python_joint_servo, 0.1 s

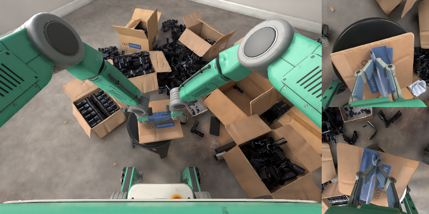R joints 85 -6 29 74 -94 -28 -7, 501 -71 299, 18 2 -98, -97 -14 -18, 4. L joints 87 -7 26 80 -99 -28 18, 478 89 297, 18 2 -98, 97 14 18, 3. Torso joints 5. Base. Head 0 57. Camera 113 0 995, 54 0 -84, 0 -100 0
right.servo_j([1.484, -0.097, 0.506, 1.295, -1.637, -0.494, -0.118])
right.gripper.move(0.004)
left.servo_j([1.517, -0.114, 0.446, 1.390, -1.733, -0.490, 0.316])
left.gripper.move(0.003)
torso.move(0.005)
base.move(0.000, 0.000, 0.000)
head.move(-0.001, 0.999)

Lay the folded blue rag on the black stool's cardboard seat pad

right.servo_j([1.445, -0.087, 0.516, 1.271, -1.589, -0.500, -0.184])
right.gripper.move(0.001)
left.servo_j([1.472, -0.100, 0.465, 1.362, -1.689, -0.495, 0.251])
left.gripper.move(0.001)
torso.move(0.007)
